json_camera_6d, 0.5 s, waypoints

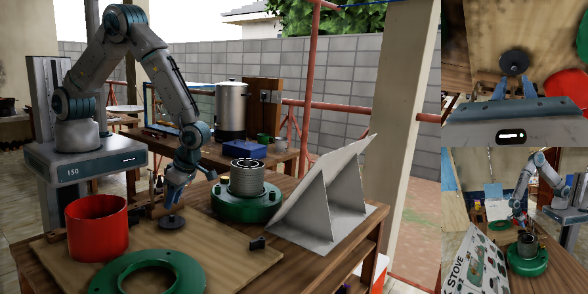R -143 162 909, -34 87 36, -37 23 -90, 32. Camera 1279, 2 -97 -26
{"arm": {"position": [-0.143, 0.162, 0.909], "rotation": [0.865, 0.439, -0.242, -0.370, 0.234, -0.899], "gripper": 0.032}}

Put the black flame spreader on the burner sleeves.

{"arm": {"position": [-0.145, 0.196, 0.916], "rotation": [0.866, 0.438, -0.242, -0.370, 0.233, -0.899], "gripper": 0.032}}
